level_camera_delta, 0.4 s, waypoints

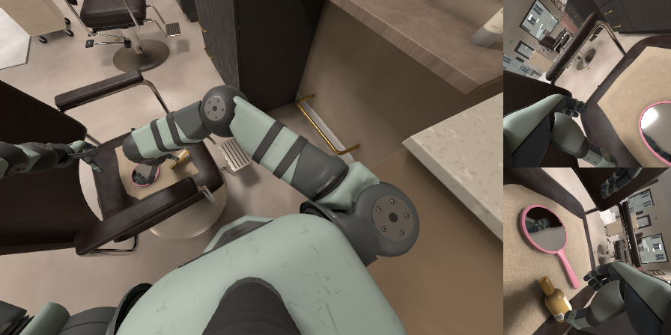R -312 561 329, 21 94 28, -79 0 61, 56, tips 13 5 105, 18 74 105, 3 74 105, -10 74 102. L -533 514 277, 1 100 1, 51 0 -86, 81, tips 13 10 103, 18 -89 104, 3 -90 106, -10 -90 102. Camera 649, 0 90 43, 100 0 0

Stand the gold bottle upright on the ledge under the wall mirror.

R510527501498494501500t500500500i500500500m500500500r500500500 L500500500t500500501i500500500m500500500r500500500
